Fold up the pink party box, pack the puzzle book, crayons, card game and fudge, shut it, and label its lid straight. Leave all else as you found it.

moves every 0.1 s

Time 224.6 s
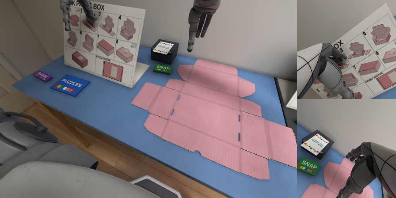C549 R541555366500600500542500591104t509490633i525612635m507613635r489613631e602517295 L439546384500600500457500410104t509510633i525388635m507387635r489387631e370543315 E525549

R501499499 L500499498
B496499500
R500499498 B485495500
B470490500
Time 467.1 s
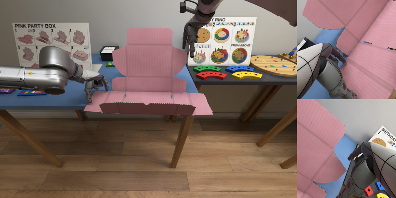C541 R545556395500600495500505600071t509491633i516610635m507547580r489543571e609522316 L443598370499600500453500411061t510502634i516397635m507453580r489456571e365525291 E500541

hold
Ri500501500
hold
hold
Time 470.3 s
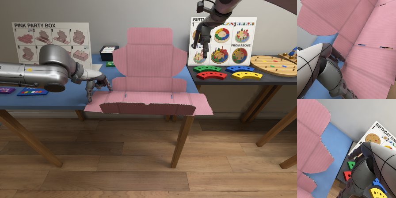C541 R559555391500600496500504600073t509490633i516612634m507547580r489543571e620523308 L446597369497600502438500422066t510505634i516393636m507453580r489456571e366524291 E500541

R524500471501500500500 L507497497501512501500
R525500471501500500500 L509498498501512500500
R525501471501500500500 L510499498501513501500
R523500470 L511498499502513501500
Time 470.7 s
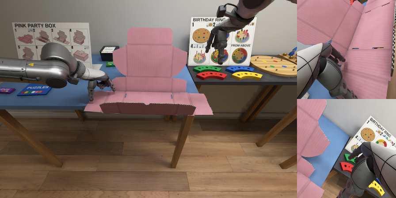C541 R570556379500600498500502600073t509490633i516612634m507547580r489543571e631523296 L449596368497600505424501435066t510505634i516393636m507453580r489456571e367523293 E500541

R521499471501500500500 L513498499502514501500e509495510
R519499474 L513498498501514501500
R518500476500500501500 L513498498501514501500
R516501479 L514499499502515501500
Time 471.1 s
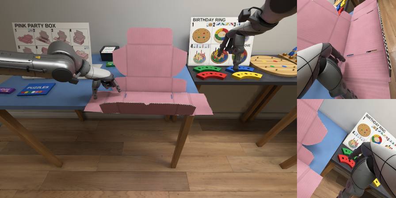C541 R578556368500600500500500600073t509490633i516612634m507547580r489543571e640523283 L455596368496600508412501452066t510505634i516393636m507453580r489456571e370521297 E500541

R510501487500500500500 L518499499503515501500
L523500499503514501500
L528500501503512501500e517501519
L530501503504511500500e519501520
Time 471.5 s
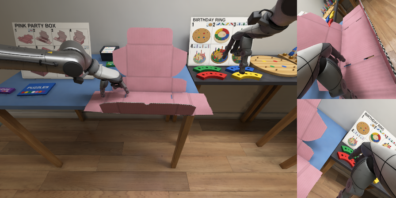C541 R581556365500600500500500600073t509490633i516612634m507547580r489543571e642524279 L465596368497599513404501472066t510505634i516393636m507453580r489456571e376521303 E500541

L531502502505511500500e518503520
R499498498 L531503501505510500500e518505520
L530504503505510500500e519506520
L529504504504509499500e520507519
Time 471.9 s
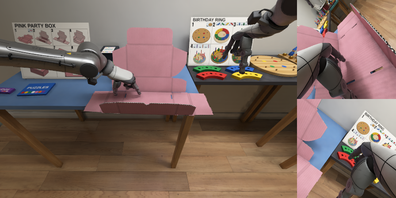C541 R581556364500600500500500600073t509490633i516612634m507547580r489543571e642523279 L478598370499598520401502488066t510505634i516393636m507453580r489456571e384523311 E500541

L527503505504508499500
L524502505504507500500
L523501506504504500500
L522501508504502499500
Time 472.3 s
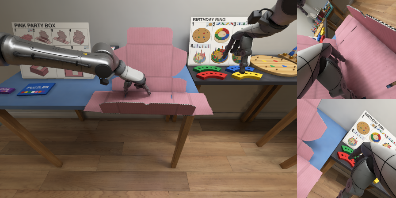C541 R581556364500600500500500600073t509490633i516612634m507547580r489543571e641523279 L490599373501597525400502498066t510505634i516393636m507453580r489456571e392524318 E500541

L521501508504500499500
L519501507503500499500
L511500504502500500500
hold
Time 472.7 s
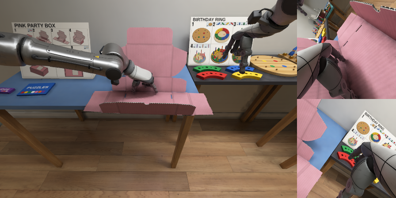C541 R581556364500600500500500600073t509490633i516612634m507547580r489543571e641523279 L498599376502596529400502498066t510505634i516393636m507453580r489456571e398526322 E500541

L499499499
hold
hold
hold
L498499499
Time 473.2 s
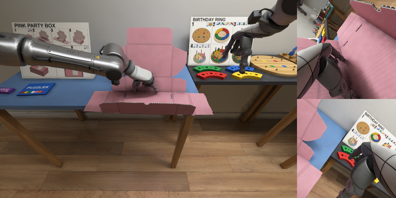C541 R581556364500600500500500600073t509490633i516612634m507547580r489543571e641523279 L498599376502596529400502498066t510505634i516393636m507453580r489456571e398526322 E500541

hold
hold
L499500499
hold
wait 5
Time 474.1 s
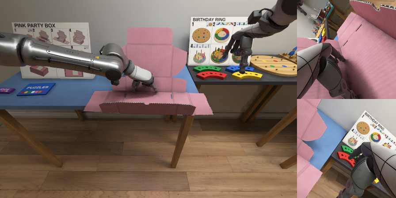C541 R581556364500600500500500600073t509490633i516612634m507547580r489543571e641523279 L497599376502596529400503498066t510505634i516393636m507453580r489456571e397526322 E500541

L499499502500500499500
L499499506e504500502
L500500506
L500500504
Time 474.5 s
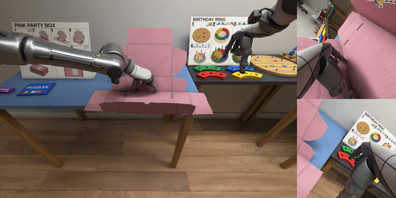C541 R581556364500600500500500600073t509490633i516612634m507547580r489543571e641523279 L497599379503596529400503498066t510505634i516393636m507453580r489456571e398526322 E500541

L500499504
L499499504500499500500
L499499504
L500499504
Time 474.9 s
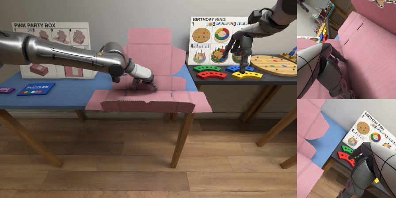C541 R581556364500600500500500600073t509490633i516612634m507547580r489543571e641523279 L497599381502596529400503497066t510505634i516393636m507453580r489456571e399526323 E500541

L501500504500499500500
L500500504
L499500503
L499500503501499500500
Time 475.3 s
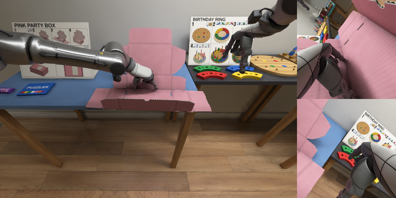C541 R581556364500600500500500600073t509490633i516612634m507547580r489543571e641523279 L498600383502596529400503497066t510505634i516393636m507453580r489456571e400527323 E500541

L500500504
L500499504500499500500
L499499502
hold
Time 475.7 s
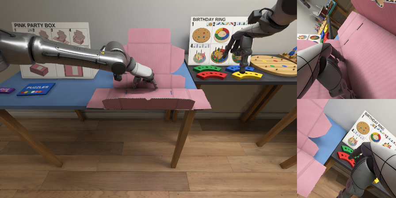C541 R581556364500600500500500600073t509490633i516612634m507547580r489543571e641523279 L498600384502596529400503495066t510505634i516393636m507453580r489456571e401527324 E500541

hold
hold
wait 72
L499497494499500500500
L499494489497500500500
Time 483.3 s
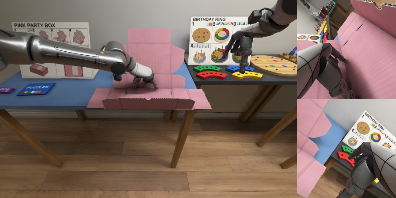C541 R581556364500600500500500600073t509490633i516612634m507547580r489543571e641523279 L498599383502596528400503495066t510505634i516393636m507453580r489456571e401527324 E500541

L498494486495500500500
L497496485492499500500
L495498485490499500500
L495497485490500500500
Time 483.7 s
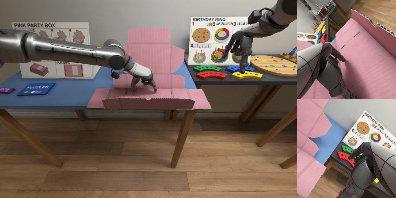C541 R581556364500600500500500600073t509490633i516612634m507547580r489543571e641523279 L496598376501599516400502494066t510505634i516393636m507453580r489456571e399526323 E500541

L496498484490500500500e500501500
L497499484490499500500e501501501
L496499487491499500500e500503501
L496499490493500500500
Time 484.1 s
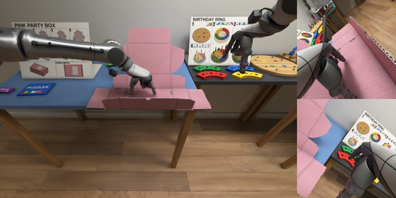C541 R581556364500600500500500600073t509490633i516612634m507547580r489543571e641523279 L495597370501600503400501493066t510505634i516393636m507453580r489456571e398526322 E500541

L497500493496500500500
hold
hold
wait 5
L500500499
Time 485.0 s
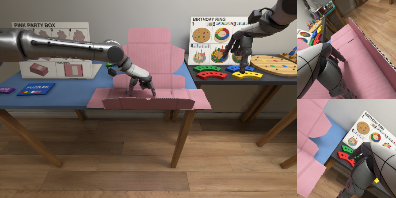C541 R581556364500600500500500600073t509490633i516612634m507547580r489543571e641523279 L495598369501600501400501493066t510505634i516393636m507453580r489456571e398526322 E500541

L500502499499500500500
L500503499
L500503499500500501500
L500503499
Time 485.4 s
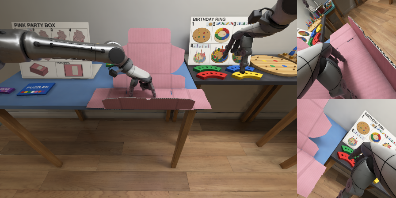C541 R581556364500600500500500600073t509490633i516612634m507547580r489543571e641523279 L495599369500600500400500493066t510505634i516393636m507453580r489456571e399527323 E500541

L500503499
L500503500
L499499499
L499499499
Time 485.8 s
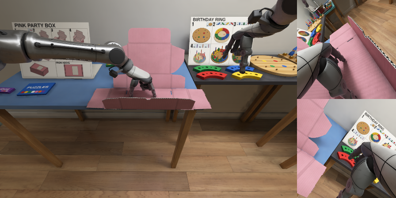C541 R581556364500600500500500600073t509490633i516612634m507547580r489543571e641523279 L495599369500600500400500493066t509505634i516393636m507453580r489456571e399527323 E500541

hold
hold
Li500500499
hold
hold
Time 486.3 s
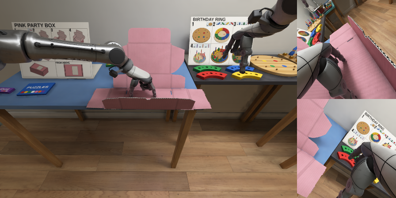C541 R581556364500600500500500600073t509490633i516612634m507547580r489543571e641523279 L495600369500600500400500493066t509505634i516392635m507453580r489456571e399527323 E500541

hold
hold
Li500501501
hold
L499502499
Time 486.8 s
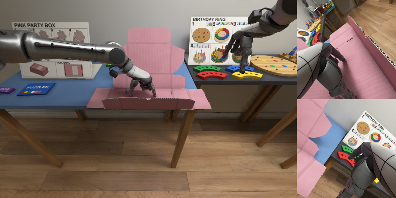C541 R581556364500600500500500600073t509490633i516612634m507547580r489543571e641523279 L495600369500600500400500493066t509505634i516393635m507453580r489456571e399527323 E500541

L499504499
L499506499
hold
L499507499i501501500
hold
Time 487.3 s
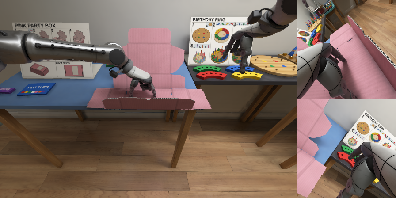C541 R581556365500600500500500600073t509490633i516612634m507547580r489543571e641523280 L495600369501600500400501493067t509506634i516393635m507453580r489456571e399528323 E500541

L499508499
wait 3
Lt500498501
Lt500497501
L498508499
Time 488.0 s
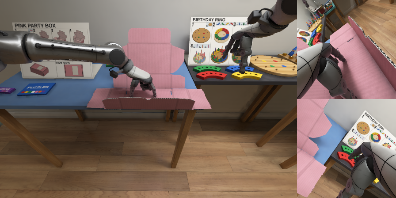C541 R581556365500600500500500600073t509490633i516612634m507547580r489543571e641524280 L495600370501600500400501493067t509506634i516393635m507453580r489456571e399528324 E500541

hold
Li501500501
hold
Lt500497500
Li500501500
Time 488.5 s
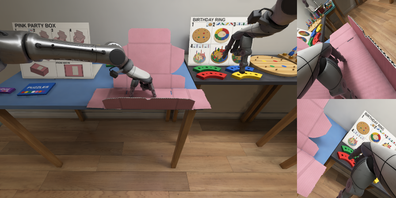C541 R581556365500600500500500600073t509490633i516612634m507547580r489543571e641523280 L495600370500600500400500493067t509506634i516393636m507453580r489456571e399528324 E500541

Lt500493501i500507501m500500498r500500499
Lt500486502i500514502m500500496r500500497
Lt500485502i500515502
Lt500488502i500511502m500500497r500500497
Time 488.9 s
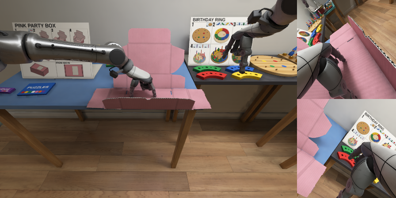C541 R581556365500600500500500600073t509490633i516612634m507547580r489543571e641523280 L495600370501600501400501493066t510505634i516394636m507453577r489456568e399528324 E500541

Lt500492501i500507501m500500497r500500497
Lt500495501i500505501m500500497r500500497
Lt500496501i500503501m500500497r500499497
L498508499t500497501i500502501m500500499r500499499
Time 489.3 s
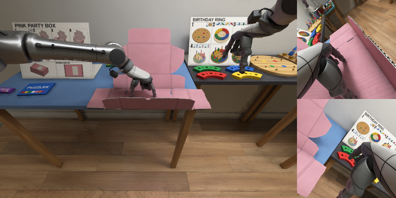C541 R581556365500600500500500600073t509490633i516612634m507547580r489543571e641523280 L495600370501600500400501493065t510504634i516394636m507453573r489456565e399528324 E500541

Lt500498500m500500501r500500501
Lt500498500m500500502r500500502
Lt500493501i500507501m500500501r500500501
Lt500493501m500500498r500499498
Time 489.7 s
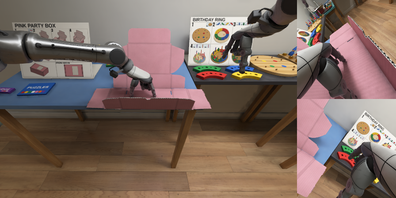C541 R581556365500600500500500600073t509490633i516612634m507547580r489543571e641523280 L495600370501600500400501493065t510504634i516394636m507453574r489456566e399528324 E500541

Lt500494501i500506501m500500497
Lt500496501i500504501
Lt500497501i500503501m499500500
Lt500498500i500502500m500500502r500501502
Lt500498500m500500503
